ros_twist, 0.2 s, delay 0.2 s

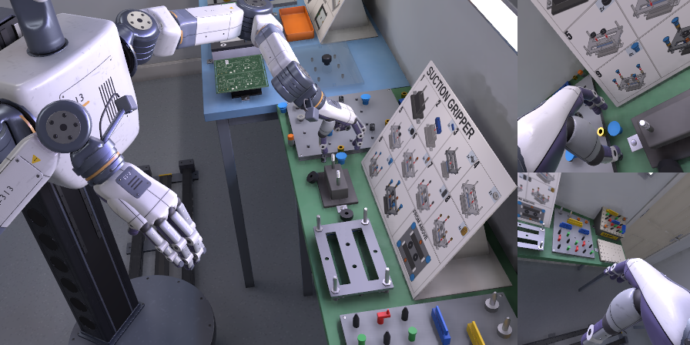R 478 -262 1129, 0 0 -100, 100 0 0, 96, tips 15 -12 123, 21 106 124, 4 106 125, -13 107 122, -28 104 102. L 523 343 871, 0 0 -100, -80 -61 0, 63, tips 15 -8 124, 23 -86 126, 6 -86 125, -9 -40 66, -21 -39 60. Base. Camera 934 -709 1754, -40 65 -64, 89 45 -10

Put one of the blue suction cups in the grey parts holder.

right_twist: {linear: {x: 0.000, y: 0.000, z: 0.000}, angular: {x: 0.00, y: 0.00, z: 0.00}}
right_gripper: {position: 0.096}
right_thumb: {thumb_x: 0.000, thumb_y: 0.000, thumb_z: 0.000}
right_index: {index_x: 0.000, index_y: 0.000, index_z: 0.000}
right_middle: {middle_x: 0.000, middle_y: 0.000, middle_z: 0.000}
right_ring: {ring_x: 0.000, ring_y: 0.000, ring_z: 0.000}
right_little: {little_x: 0.000, little_y: 0.000, little_z: 0.000}
left_twist: {linear: {x: 0.000, y: 0.000, z: 0.000}, angular: {x: 0.00, y: 0.00, z: 0.00}}
left_gripper: {position: 0.042}
left_thumb: {thumb_x: 0.001, thumb_y: -0.003, thumb_z: 0.000}
left_index: {index_x: 0.000, index_y: 0.000, index_z: 0.000}
left_middle: {middle_x: 0.000, middle_y: 0.000, middle_z: 0.000}
left_ring: {ring_x: 0.000, ring_y: 0.000, ring_z: 0.000}
left_little: {little_x: 0.000, little_y: 0.000, little_z: 0.000}
cmd_vel: {linear: {x: 0.000, y: 0.000}, angular: {z: 0.00}}
